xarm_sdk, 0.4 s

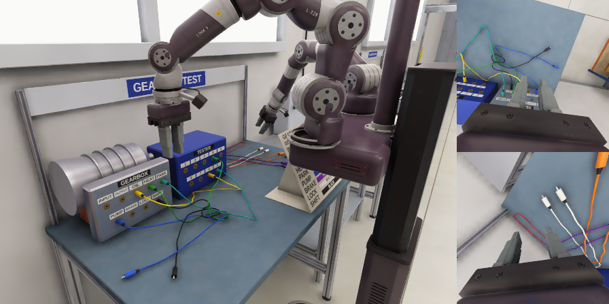R 592 -413 992, 51 -3 -86, -72 53 -45, 50. L 329 421 1177, 0 0 -100, -1 100 0, 25. Base. Camera -195 856 1431, 58 -73 -36, -78 -62 0
right.set_servo_cartesian([592.4, -412.6, 992.4, -152.3, 14.6, -118.9])
right.set_gripper_position(449)
left.set_servo_cartesian([328.8, 421.3, 1177.0, -179.9, -0.1, -179.4])
left.set_gripper_position(227)
base.move(0.0, 0.0, 0.0)

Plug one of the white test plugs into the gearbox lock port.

right.set_servo_cartesian([577.0, -425.3, 924.1, -159.0, 20.3, -181.4])
left.set_servo_cartesian([329.2, 421.2, 1176.9, -179.9, -0.2, -179.4])
base.move(0.1, -0.1, 0.0)
